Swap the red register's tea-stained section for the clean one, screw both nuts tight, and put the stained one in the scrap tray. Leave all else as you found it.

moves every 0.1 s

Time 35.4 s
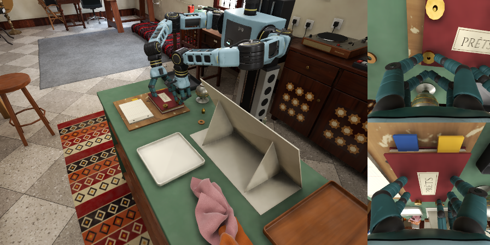C539 R467639495520592465586500550080t518452631i519549631m481548631r481452631e479576586 L492641479500600500432499573017t519517630i519483631m481494626r481505626e556570440

L489501506500419500500
L488501504500419500500
L488500501501419500500e491497509
L488500498501419500500e493494508
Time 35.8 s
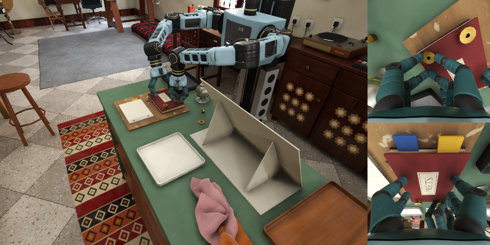C539 R467639495520592465586500550080t518452631i519549631m481548631r481452631e479576586 L488641481500600500400500493017t519517630i519483630m481494626r481505626e553570443

L489500496500419500500e494496507
Rt501500500 L490500494500419500500e495496506
Ri500499500 L493500491500419500500
L495501489500419500500t500483493i499525488
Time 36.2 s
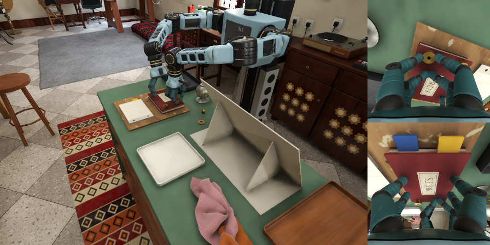C539 R467639495520592465586500550080t519452631i519549631m481548631r481452631e479576586 L484641479499600500442500418017t519517630i519484630m481494626r481505626e551569445

L498501488500419500500
L500500488500419500500t500487495i499519492m500509495r500491495
Rt500500501 L503500488500419500500t500496499i500507498m500503499r500497499
L504500489500427500500t500501500i500499500m500499500r500501500
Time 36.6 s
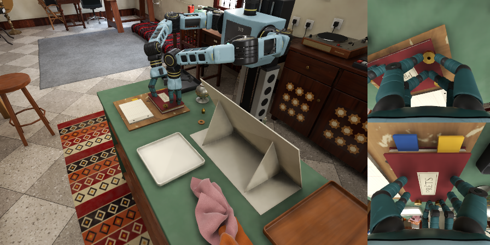C539 R467639495520592465586500550081t519452631i519548631m481548631r481452631e478576586 L484641475499600500527500404018t519517630i519483631m481494626r481506626e552568444

L502501495500468500500t500503500i500497500m500497500r500503500
L499501502500516500500t500505500i500495500m500495500r500505500
L497502508500553500500t500507500i500493500m500488502r500512502
L498502511500571500500t500504500i500495500m500487503r500513503e493502506
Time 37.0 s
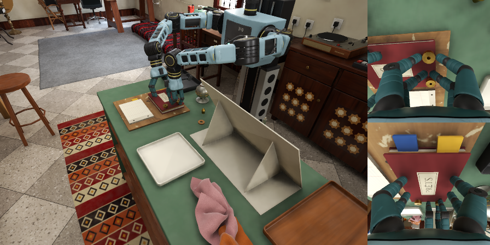C539 R467639495520592465587500550080t518451631i519548631m481548631r481452631e478576586 L484641474499600500535500406028t519522631i519478631m481489627r481511627e552568444

L500501513500578500500m500488503r500512503
Rt501501500 L503501513499580500500m500492503r500508503
L506501512499581500500t500500501m500495502r500505502
Ri500499501 L509501511499581500500
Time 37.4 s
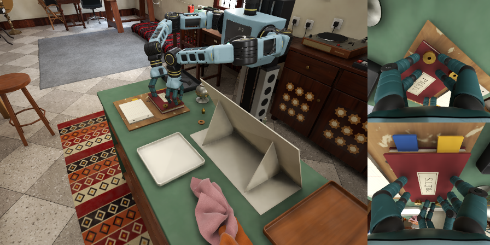C539 R467639495520592465587500550080t518452631i519548631m481548631r481452631e478576586 L484641479499600500451500413033t519524631i519475631m481477631r481523631e551569445

L511501509500581500500
L511501507500581500500m500499500r500501500
Ri500499501 L512502504500581500500r500501500
L512502501500580500500
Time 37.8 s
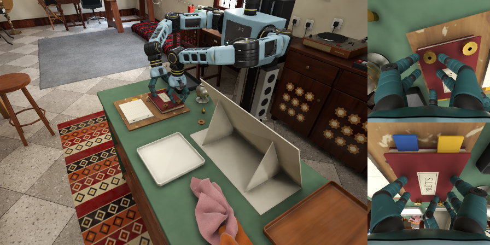C539 R467639495520592465586500550080t519452631i519548631m481548631r481452631e479576586 L488641481500600500401500483033t519524631i519475631m481476631r481524631e553570443

L512501497500580500500
L512500495500581500500e510499491
Rt501501501 L511500493500581500500e509498492
L509501491500581500500
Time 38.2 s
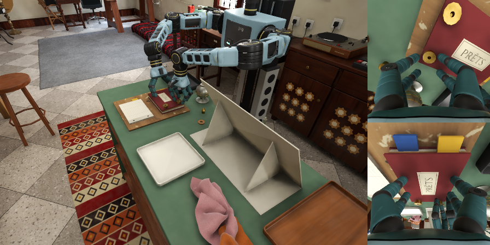C539 R467639495520592465586500550080t519452631i519548631m481548631r481452631e479576586 L492641479500600501425499566033t519524631i519475631m481476631r481524631e556570441

L507501489500581500500
L504502487500581500500
L501502487499581500500
L499501488499581500500
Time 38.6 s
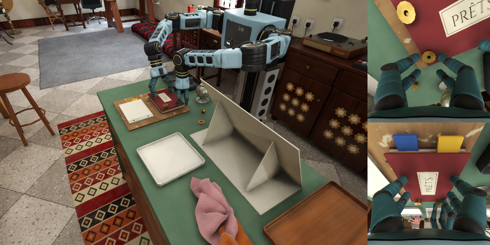C539 R467639495520592465586500550080t519452632i519548631m481548631r481452631e479576586 L494641475500600500504500600033t519524631i519475631m481476631r481524631e559571438

L496501489500581500500
Rt500501500 L493501490500581500500e499500501
L491501491500581500500
L489501494500581500500t500494499i500505500m500505500r500495500
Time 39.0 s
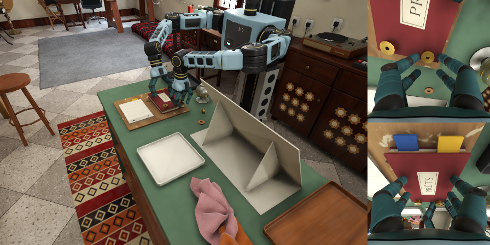C539 R467639495520592465586500550080t519452631i519548631m481548631r481452631e478576586 L492641472500600500580500560033t519524631i519475631m481476631r481524631e559572438

L487501497500581500500
Rt501501500 L487501499500577501500t500494500r500495500
L490502499500556501500t500496500i500505500m500504500r500495500
L495501500500532501500t500496500i500505500m500504500r500495500
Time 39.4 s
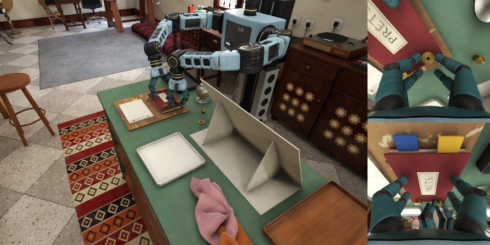C539 R467639495520592465586500550080t519452631i519548631m481548631r481452631e479576586 L488641471500600500598500482022t519518631i519480631m481481631r481519631e557574440

L498501500t500499500i500505500m500504500
Ri500498500 Lt500496498i500506498m500505498r500495498
Lt500489496i500516493m500514494r500486494
Lt500483493i500525488m500522489r500478489
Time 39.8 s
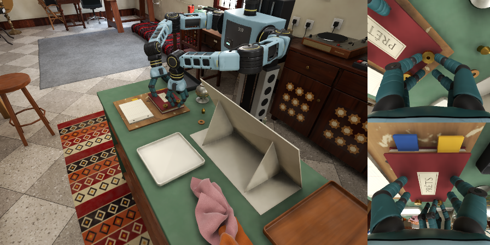C539 R467639495520592465586500550080t519452631i519548631m481548631r481452631e479576586 L487641471499600500596501471019t519517631i519482631m481487629r481513629e556574440

L501501500500496500500t500482492i500526487m500521489r500479489
Ri500498501 L504500500500476500500t500482492i500527487m500515493r500485492
L508500500500452500500
L511500502500433499500e505494496
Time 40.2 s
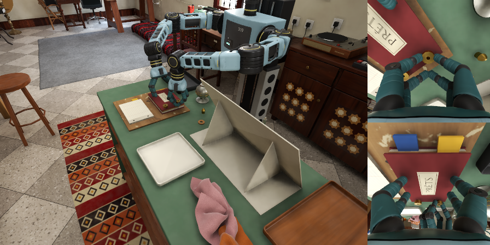C539 R467639495520592465586500550081t519452631i519548631m481548631r481452631e478576586 L488641471499600500600501491017t519515630i519482631m481494626r481505626e557574439

Rt500502500 L512500505500424499500t500483493m500513493r500487493e504493497
L511500507500420499500e503493498
L510500509500419500500t500484494i500525489m500512494r500488494
L508500511501419500500m500511494
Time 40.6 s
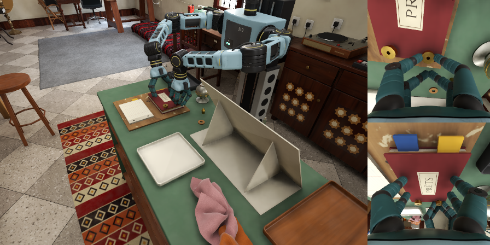C539 R467639495520592465586500550080t518452631i519549631m481548631r481452631e479576586 L492641472500600500572500569017t519515630i519482631m481495627r481506627e558572438

Ri500497501 L507500512501419500500t500485494i500524489m500510495r500489495
L504500513501419500500i500523490r500490495
L501500513500419500500t500486495i500522491m500508496r500491496
Rt501501501 L498501512500419500500t500487495i500521491m500507496r500492496e492495507
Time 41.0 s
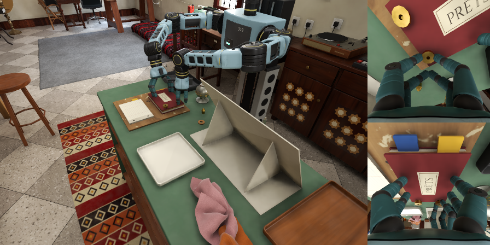C539 R467639495520592465586500550080t518452631i519549631m481548631r481452631e479576586 L493641476500600500492500600017t519516630i519482631m481494627r481506627e558571439

L495501511500419500500i500520492m500507497e491495508
L492501509501419500500t500488495i500519492m500506497r500493496e490495509
Ri500497501 L490501508500419500500t500488496r500494497
L489500506500419500500i500518493m500505498
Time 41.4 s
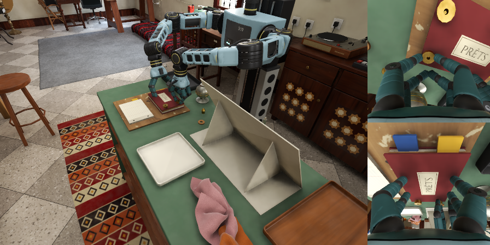C539 R467639495520592465586500550080t519452631i519548631m481548631r481452631e479576586 L491641480500600501418500557017t518516631i519482631m481494627r481506627e555570441

L488500504500419500500
L488501501500419500500
L489501498500419500500t500488496r500495498
Rt501502500 L490501494500419500500t500489496i500516494m500504498r500496498
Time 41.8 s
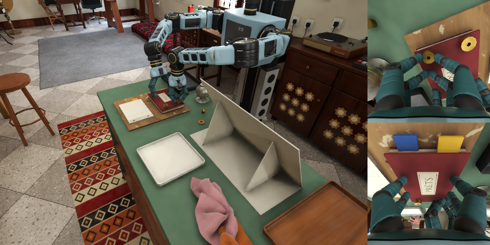C539 R467639495520592465586500550080t519452631i519548631m481548631r481452631e479576586 L487641481500600500404500472018t518516631i519483631m481494627r481506627e552570444

L491501492500419500500e496496505
L493502490500418500500t500489496i500514494m500503498r500497498e498496503
L495501488500418500500t501490496i500514495m500503499r500497499e499494502
Ri500496501 L497501487500419500500m500502499
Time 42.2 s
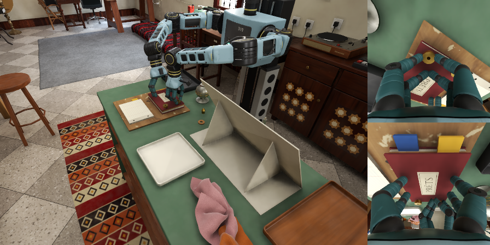C539 R467639495520592465586500550080t519452631i519549631m481548631r481452631e479576586 L484641478499600500462500407018t518517631i519483631m481493627r481506627e551569445

L500501487500419500500t500492497i500511496r500498499
L503501488500419500500t500497500i500504499m500501500r500499500
L505501490500427500500t499501500i500499500m500499500r500501500
L503501496500468500500t500504500i500497500m500497500r500503500
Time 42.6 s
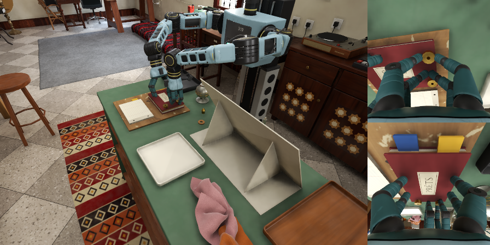C539 R467639495520592465586500550080t519452631i519549631m481548631r481452631e479576586 L484640474500600500547500412020t518517631i519481631m481493628r481507628e553567444

L499502503500516500500t500505500i500495500m500495500r500505500
L497501508500553500500t500508500i500492500m500488502r500512502
Ri500496500 L498501511500571500500t500505500i500495500m500487503r500513503
L500500513500578500500i500498500m500488503r500512503
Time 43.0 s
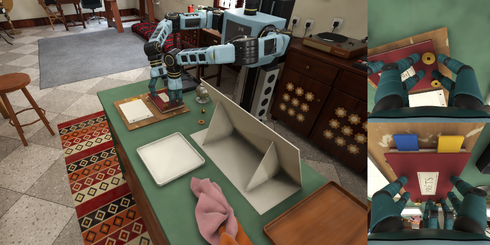C539 R467639495520592465586500551080t519452631i519548631m481548631r481452631e479576586 L484641475500600500516500401033t518524631i519475631m481484629r481516629e552568445

L502500513500580500500
Rt500502501 L505500512500581500500r500505501e499501501
Ri500496501 L507500510500581500500m500498501e501500499
L509501508500581501500m500498500e503498497
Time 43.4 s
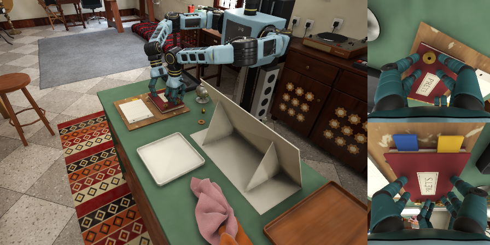C539 R467639495520592465586500550080t519452631i519548631m481548631r481452631e479576586 L485640479500600500433500425034t518525631i519475631m481477631r481524631e552569445

L511502506500581500500e505501495
L512502503500581500500m500499500e507502493
Ri500496501 L513502501500581500500e508502492
L513501498500581500500
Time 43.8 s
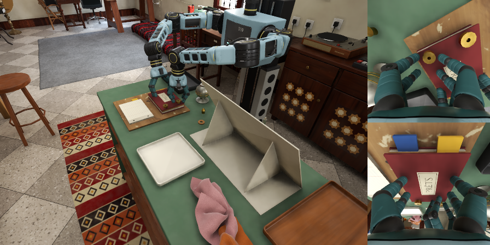C539 R467639495520592465587500550080t518452631i519548631m481548631r481452631e478576586 L489640481500600501400500505034t518525631i519475631m481475631r481524631e554570443

L512501496500581500500
L510501493500581500500
L509501490500581500500
L507501489500580500500
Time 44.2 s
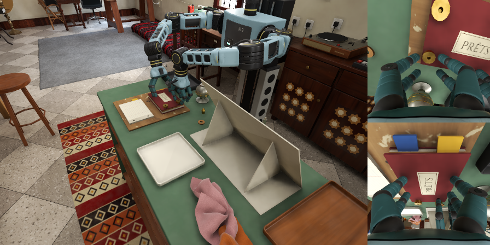C539 R467639495520592465587500550080t518452631i519548631m481548631r481452631e478576586 L493640479500600501441500581034t518525631i519475631m481475631r481524631e557571440

L504502488500580500500
L500501488500581500500e505500496
L497501487500581500500
L494500488500581501500
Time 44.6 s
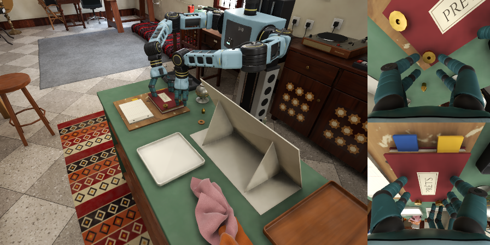C539 R467639495520592465587500550080t518452631i519548631m481548631r481452631e478576586 L493640474500600500525500597034t518525631i519475631m481475631r481524631e559571438

L493500490500581501500
L491500492500581501500
L490501494499581500500t501495500i500505500m500505500r500495500
Rt501503500 L488501497499581500500
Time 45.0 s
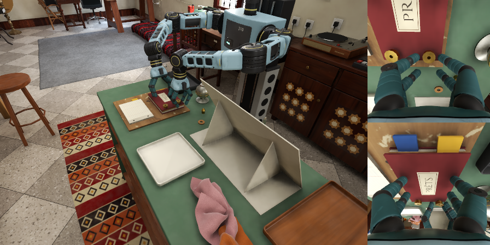C539 R467639495520592465587500550080t518452631i519548631m481548631r481452631e478576586 L490640471500600500591500541032t518524631i519476631m481476631r481524631e558573438

L487501499499577500500t500495500i500505500m500505500r500495500
Ri500496502 L490501500500556500500t500495500i500505500m500505500r500495500
L495501500500532500500t500495500i500505500m500505500r500495500
Lt500499500i500501500m500501500r500499500
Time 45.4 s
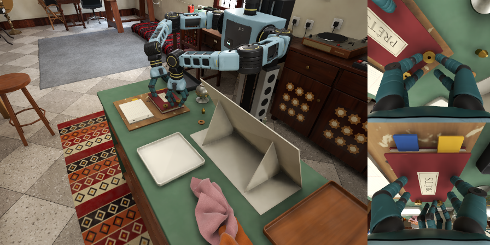C539 R467639495520592465586500550080t519452631i519549631m481548631r481452631e479576586 L487640471500600500597500475021t519519631i519482631m481482631r481518631e556574440

Ri500495501 Lt500494498i500508497m500508497r500492497
Rt501502500 Lt500488495i500518492m500517493r500483493
Lt500482492i500527487m500525488r500476488
L500501500500496500500i500525488m500519490
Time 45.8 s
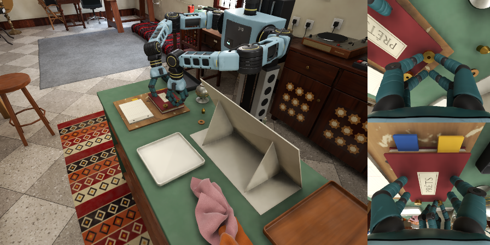C539 R467639495520592466586500551080t519452631i519548632m481548631r481452631e479576586 L487640471500600500596500471017t519517631i519483630m481494627r481506627e556574440

L504501500500476500500t500482492i500527487m500515492r500485492e503496498
L508501500500452500500e505494496
Ri500495500 L512501502500433500500e506493495
L513501504500424500500t500482493
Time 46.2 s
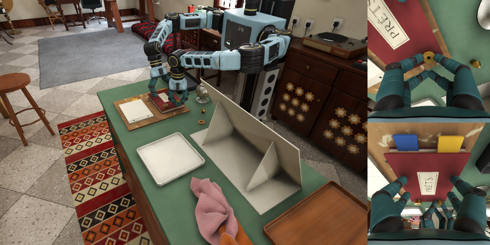C539 R467639495520592466586500551080t519452631i519548631m481548631r481452631e479576586 L489640471500600500599500511017t519517630i519483630m481494627r481505627e557573439

Rt500502501 L512501507500420500500
L511501509501419500500
L509501510501419500500
Ri500495501 L506501511501419500500t500484493i500526487m500513493r500487493
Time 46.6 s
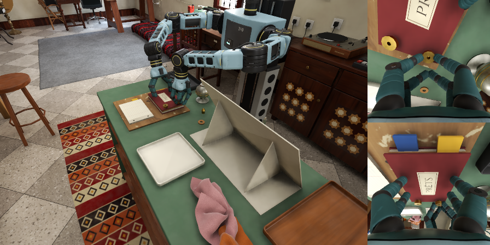C539 R467639495520592465586500550080t519452631i519548631m481548631r481452631e478576586 L493640473499600500555500583017t519516630i519483631m481494627r481505627e559572438

L503501512501419499500e497495503
L500501512501419499500t500485494i500525489m500512494r500488494
Rt501503501 L497501512500419499500
L495501512500419500500t500484494
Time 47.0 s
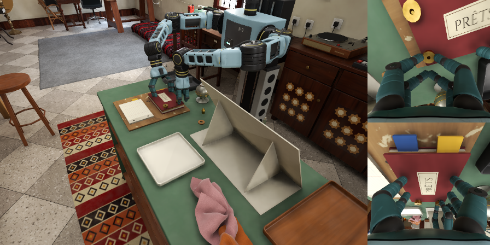C539 R467639495520592465587500550080t518452631i519548631m481548631r481452631e479576586 L493640477500600501470499595017t518516630i519483631m481494627r481505627e558571439

L492502511500419500500
L490502509500419500500
L488501506500419500500e490496510
L487501503500419500500t500485495i500523490m500511495r500489495e489495511
